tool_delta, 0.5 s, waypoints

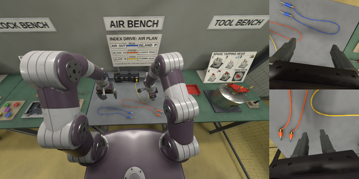R 153 702 422, 25 97 5, -17 0 99, 32. L -184 584 357, 0 100 0, -100 0 -3, 94. Base. Camera 783, 0 81 58, 100 0 0

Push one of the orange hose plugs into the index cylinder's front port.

R469405533515500555500 L500500500
